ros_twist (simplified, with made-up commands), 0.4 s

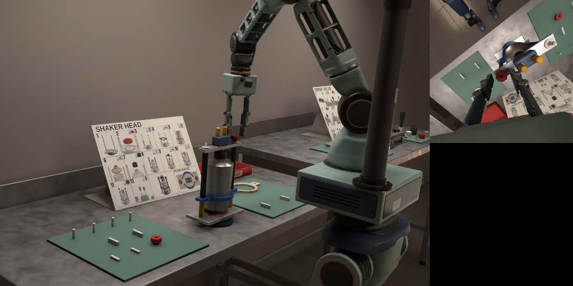R 476 -85 287, 0 1 -100, 34 94 1, 46. Base. Camera -506 1276 619, 60 -77 -22, -78 -63 7

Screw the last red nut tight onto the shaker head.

twist: {linear: {x: 0.002, y: 0.031, z: 0.141}, angular: {x: 0.02, y: 0.00, z: 0.22}}
gripper: {position: 0.046}
cmd_vel: {linear: {x: 0.000, y: 0.000}, angular: {z: 0.000}}
